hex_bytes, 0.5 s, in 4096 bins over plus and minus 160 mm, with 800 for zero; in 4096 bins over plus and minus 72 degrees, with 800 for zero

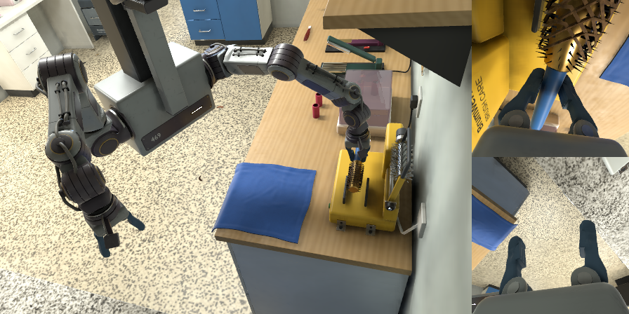R -361 617 446, 0 100 0, -74 0 -67, 72. L 242 902 869, 6 100 -2, -95 6 31, 14. Base. Camera 1044, -13 68 72, 98 18 0

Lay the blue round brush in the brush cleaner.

8008008008008008000007F67F580D800800800FFA800800800
